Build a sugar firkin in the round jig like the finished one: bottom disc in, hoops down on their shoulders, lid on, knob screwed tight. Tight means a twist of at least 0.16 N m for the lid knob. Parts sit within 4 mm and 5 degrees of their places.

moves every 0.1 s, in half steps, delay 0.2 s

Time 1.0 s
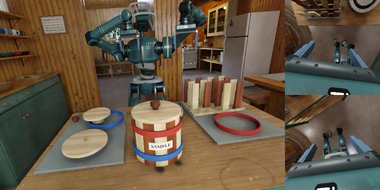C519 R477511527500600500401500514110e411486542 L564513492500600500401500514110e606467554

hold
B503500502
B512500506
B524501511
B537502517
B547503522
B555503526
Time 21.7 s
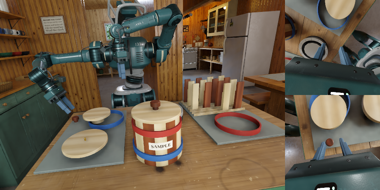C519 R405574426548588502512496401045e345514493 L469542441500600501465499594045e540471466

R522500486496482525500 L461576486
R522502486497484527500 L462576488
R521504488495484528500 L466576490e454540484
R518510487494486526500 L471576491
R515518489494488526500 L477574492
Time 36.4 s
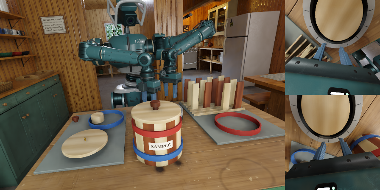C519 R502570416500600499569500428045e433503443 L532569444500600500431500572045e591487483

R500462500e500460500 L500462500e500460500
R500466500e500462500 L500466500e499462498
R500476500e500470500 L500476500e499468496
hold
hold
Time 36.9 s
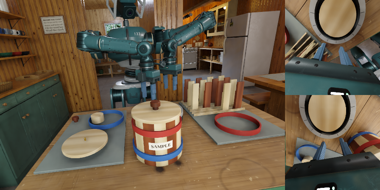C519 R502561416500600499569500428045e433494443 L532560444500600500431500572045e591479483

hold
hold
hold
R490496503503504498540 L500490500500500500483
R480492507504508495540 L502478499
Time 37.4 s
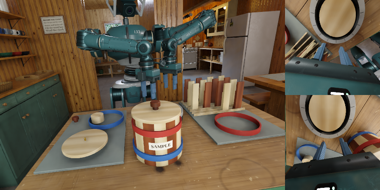C519 R502561416500600499569500428045e433492443 L532560444500600500431500572045e590477482

R465486510504512492540 L504464495
R454482516506518491540 L508456494500502500500
R441482518509524489540 L523452491500510500500
R434482521511526487540 L537454490500518500500
R431484520511526485540 L546470489500524500500
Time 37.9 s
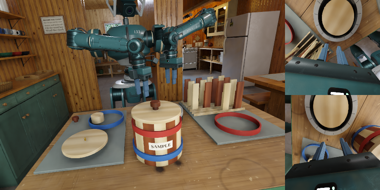C519 R492557419508600504558499419056e418491441 L534551443500600500433500574028e593474486

R436486517512526482540 L549490489500528500500
R439492512512526479536 L549500489500530500500e516506526
R444498508509524479500 L547502490500532500500
R446500507508524477500 L546502492500532500500
R447498506507524475500 L547502490502530499500
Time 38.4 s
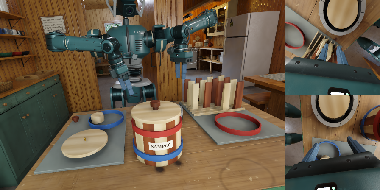C519 R475554423526596509537498407101e391493446 L547547440499600500455500589028e598476494

R448500503508522477500 L546502492502530499500
R450500502508522477500 L544502493500528500500
R455500503508520480500 L540502494499526498500
R464498504506516484500 L534502495499522498500
R474500502503512488500 L524502495500516500500
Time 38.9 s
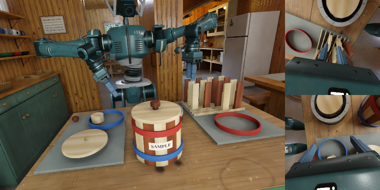C519 R462554424548588507516499401110e371498458 L559547438500600500480500598028e602479499

R481500501503508490500 L518502497500510500500
L509500499500506500500
hold
L500500500
hold
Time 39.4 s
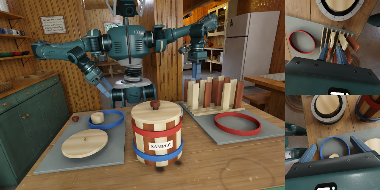C519 R458554424554584506510500401110e365500463 L563548438499600500489500599028e602480500

L500502500
L500510500
L500520500e499498496
L501534502
L501542502
L500546503
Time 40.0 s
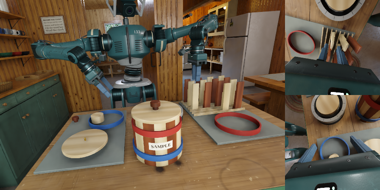C519 R458554424554584506510500401110e365499463 L563552438500600500489500599028e602480500

L500544503
L501536502e500522497
Re500496500 L502524499
L500512497e502512499
hold
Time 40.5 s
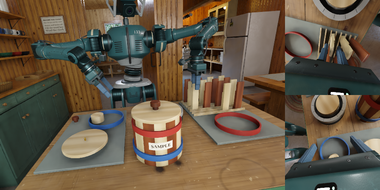C519 R458554424554584506510500401110e365500463 L563562438500600500489500599028e602484498

hold
L500496500500500500472
hold
L500500500
hold
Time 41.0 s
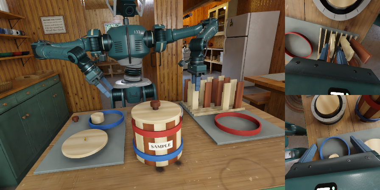C519 R458554424554584506510500401110e365499463 L563562438500600500489500599021e603486498

hold
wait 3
L500496500
L500490500
L500482500
L500476500
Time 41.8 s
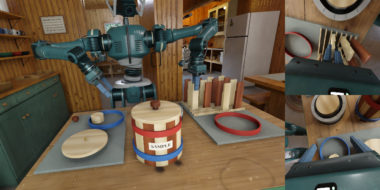C519 R458554424554584506510500401110e365499463 L563562438500600500489500599008e603486498

L500468500
L499460498500498500500
L492454496500486500500
L483456497500472500500
L479468495499466498500
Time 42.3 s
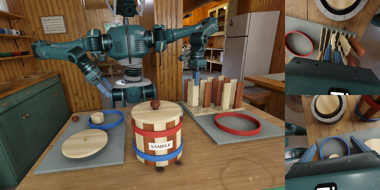C519 R458554424554584506510500401110e365499463 L563554438499600500487500599008e603483500

L479484495500464500500
L479496495500462500500e489486485
L478498494500462500500
L478498494500462500500
L478498494501462502500
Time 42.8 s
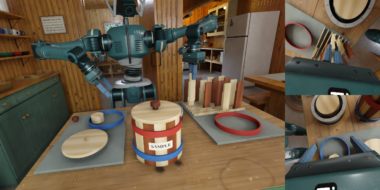C519 R458554424554584506510500401110e365500463 L557548436500600500456500590008e600480496

L478500494500464500500
L478500494500464500500
L481500494500462500500
L481500494498462501500
L481500494498462501500e489490485
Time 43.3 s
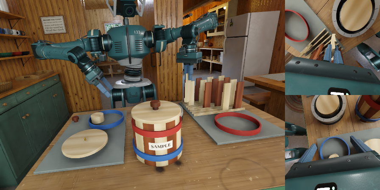C519 R458554424554584506510500401110e365500463 L552548435500600500430500572008e598479493

L483498493500462500500
L481498491500462500500
L483500490500462500500
L482500488500464500500
L482500488500464500500
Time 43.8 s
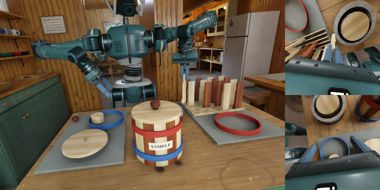C519 R458554424554584506510500401110e365499463 L547548433500600500410500543008e596477489

L483500487500462500500
L485500486500462500500e484490484
L485500486498462501500
L486498483498462501500
L487500485501462502500
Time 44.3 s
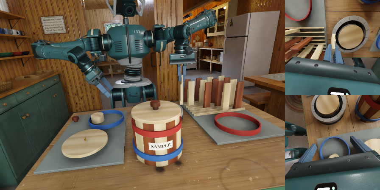C519 R458554424554584506510500401110e365499463 L543548429500600500400500506008e591475483

L487502485500464500500
L487500485500464500500
L487498485500462500500e482490486
L487500485500462500500
L487500485498462501500
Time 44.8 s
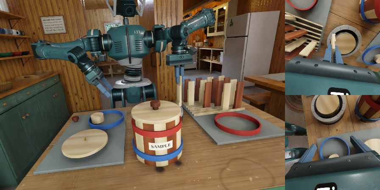C519 R458554424554584506510500401110e365499463 L539548425500600500403500474008e588475480

L486500483498464501500
L487500482500464500500
L487500485500462500500
L487500485500462500500
L487500485500462500500e482492486
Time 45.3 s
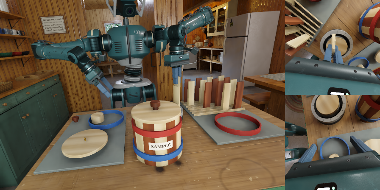C519 R458554424554584506510500401110e365500463 L536548421500600499420500440008e583474475

L485500486500462500500
L485498486498464501500
L487498485498464501500
L488498484500462500500
L487500485500462500500
